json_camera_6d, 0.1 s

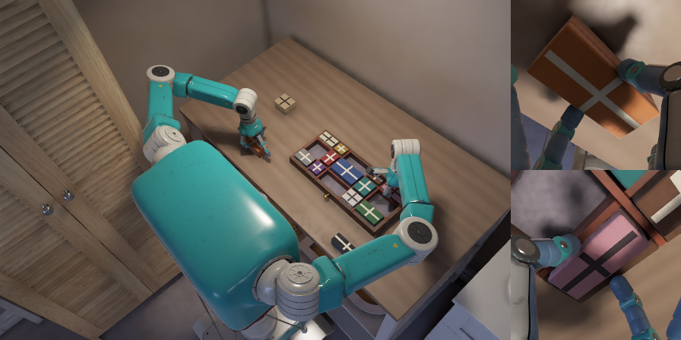R 452 66 1356, 13 56 82, 78 -57 26, 38, tips 0 -25 123, 96 0 108, 0 26 123, -95 0 110. L -6 -106 1559, 13 56 82, 77 -58 27, 41, tips 0 31 123, 86 0 117, 0 -23 123, -86 0 117. Base. Camera 1261, -13 -56 -82
{"right": {"position": [0.452, 0.066, 1.356], "rotation": [-0.615, -0.602, 0.509, 0.777, -0.571, 0.264], "gripper": 0.038, "thumb": [0.000, -0.025, 0.123], "index": [0.096, 0.000, 0.108], "middle": [0.000, 0.026, 0.123], "ring": [-0.095, 0.000, 0.110]}, "left": {"position": [-0.006, -0.106, 1.559], "rotation": [-0.625, -0.597, 0.503, 0.770, -0.578, 0.270], "gripper": 0.041, "thumb": [0.000, 0.031, 0.123], "index": [0.086, 0.000, 0.117], "middle": [0.000, -0.023, 0.123], "ring": [-0.086, 0.000, 0.117]}, "base": [0.000, 0.000, 0.000]}

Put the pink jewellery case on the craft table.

{"right": {"position": [0.452, 0.069, 1.360], "rotation": [-0.613, -0.603, 0.511, 0.778, -0.571, 0.261], "gripper": 0.015, "thumb": [0.000, -0.014, 0.123], "index": [0.096, 0.000, 0.108], "middle": [0.000, 0.014, 0.123], "ring": [-0.097, 0.000, 0.108]}, "left": {"position": [-0.007, -0.107, 1.557], "rotation": [-0.625, -0.597, 0.503, 0.770, -0.578, 0.270], "gripper": 0.044, "thumb": [0.000, 0.034, 0.123], "index": [0.085, 0.000, 0.117], "middle": [0.000, -0.025, 0.123], "ring": [-0.085, 0.000, 0.117]}, "base": [0.000, 0.000, 0.000]}
